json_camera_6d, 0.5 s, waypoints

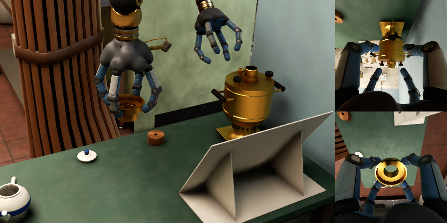R -106 -23 1227, -3 88 48, -35 44 -83, 84, tips 0 -52 178, 51 0 178, 0 52 178, -52 0 178. L 201 -217 1728, 28 93 -26, 43 12 90, 95, tips 0 57 179, 57 0 178, 0 -57 179, -57 0 179. Base. Camera 908, 3 -88 -48
{"right": {"position": [-0.106, -0.023, 1.227], "rotation": [0.936, 0.189, -0.297, -0.351, 0.437, -0.828], "gripper": 0.084, "thumb": [0.000, -0.052, 0.178], "index": [0.051, 0.000, 0.178], "middle": [0.000, 0.052, 0.178], "ring": [-0.052, 0.000, 0.178]}, "left": {"position": [0.201, -0.217, 1.728], "rotation": [-0.858, 0.361, 0.365, 0.430, 0.118, 0.895], "gripper": 0.095, "thumb": [0.000, 0.057, 0.179], "index": [0.057, 0.000, 0.178], "middle": [0.000, -0.057, 0.179], "ring": [-0.057, 0.000, 0.179]}, "base": [0.000, 0.000, 0.000]}

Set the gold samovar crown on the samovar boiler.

{"right": {"position": [0.038, -0.107, 1.334], "rotation": [0.936, 0.190, -0.298, -0.352, 0.444, -0.824], "gripper": 0.069, "thumb": [0.000, -0.037, 0.174], "index": [0.030, 0.000, 0.172], "middle": [-0.001, 0.030, 0.172], "ring": [-0.030, 0.000, 0.172]}, "left": {"position": [0.201, -0.217, 1.728], "rotation": [-0.859, 0.361, 0.364, 0.430, 0.119, 0.895], "gripper": 0.095, "thumb": [0.000, 0.057, 0.179], "index": [0.057, 0.000, 0.178], "middle": [0.000, -0.058, 0.179], "ring": [-0.057, 0.000, 0.179]}, "base": [0.000, 0.000, 0.000]}
